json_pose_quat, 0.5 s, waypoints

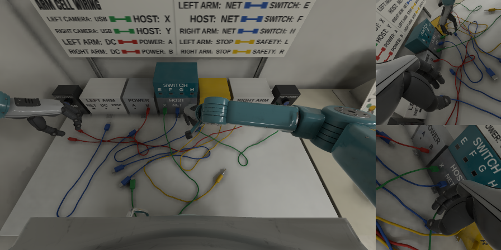R 467 -19 50, 3 -5 -100, 88 48 0, 22, tips 15 29 124, 24 66 125, 7 66 125. L 370 363 172, 0 0 -100, -64 77 0, 28, tips 15 -26 124, 24 -68 125, 6 -68 126. Base. Head 0 55. Camera 125 0 547, 57 0 -82, 0 -100 0
{"right": {"position": [0.467, -0.019, 0.050], "rotation": [0.023, 0.512, 0.858, -0.014], "gripper": 0.022, "thumb": [0.015, 0.029, 0.124], "index": [0.024, 0.066, 0.125], "middle": [0.007, 0.066, 0.125]}, "left": {"position": [0.370, 0.363, 0.172], "rotation": [0.001, -0.343, 0.939, 0.000], "gripper": 0.028, "thumb": [0.015, -0.026, 0.124], "index": [0.024, -0.068, 0.125], "middle": [0.006, -0.068, 0.126]}, "base": [0.000, 0.000, 0.000], "head": [0.001, 0.965]}

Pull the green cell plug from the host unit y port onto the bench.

{"right": {"position": [0.472, -0.028, 0.022], "rotation": [0.023, 0.511, 0.859, -0.013], "thumb": [0.015, 0.028, 0.124], "middle": [0.007, 0.066, 0.126]}, "left": {"rotation": [0.000, -0.342, 0.940, -0.001], "middle": [0.006, -0.069, 0.126]}}
